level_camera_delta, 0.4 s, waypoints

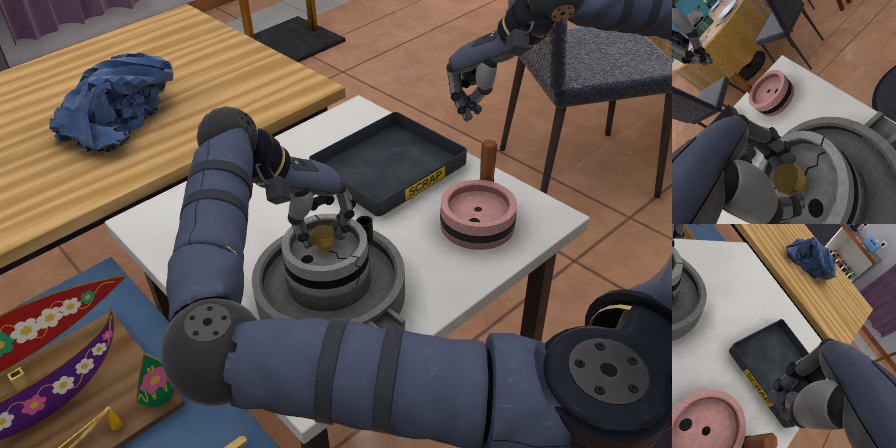R 165 584 943, 0 100 0, -88 0 47, 0, tips 15 57 119, 23 48 124, 5 39 119, -10 43 56, -22 42 51. L -68 650 750, 0 100 0, -88 0 -47, 30, tips 15 -23 124, 24 -67 126, 7 -69 125, -10 -40 66, -21 -39 59. Camera 785, -5 65 76, 100 8 0

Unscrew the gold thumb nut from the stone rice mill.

R500500500t507529478i495482490m499490493r500500500l500500500 L500500500500500500481t501481495i499512497m499509497r500500497l500500498
